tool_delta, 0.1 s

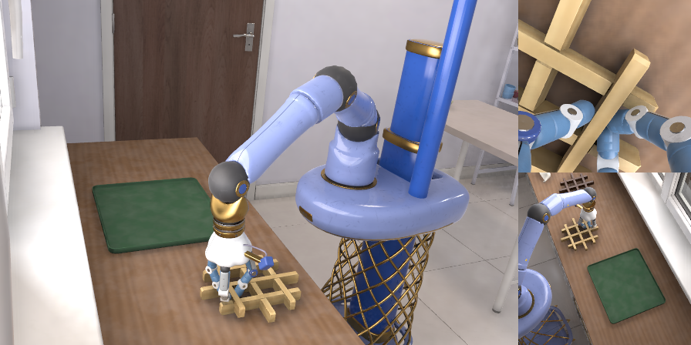R 0 631 836, 7 100 5, -92 8 -38, 9, tips 0 -18 147, 6 7 143, -6 7 143. Base. Camera 1436, 4 40 92, 100 -10 0

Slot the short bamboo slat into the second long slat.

R500500502500500500503t500499499i502502500m498501500 B500500500
